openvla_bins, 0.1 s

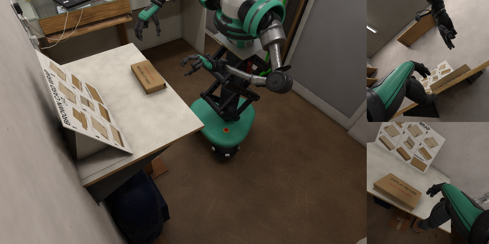R -160 -409 1121, 1 75 66, -85 35 -39, 79, tips 15 -1 124, 24 94 126, 7 94 125, -10 41 66, -22 39 59. L 9 -263 1171, -85 52 -9, 23 52 82, 55, tips 15 -12 125, 24 -82 126, 6 -82 126, -10 -40 66, -21 -39 59. Base. Camera 1694, -1 -64 -77

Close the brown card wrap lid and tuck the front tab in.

done
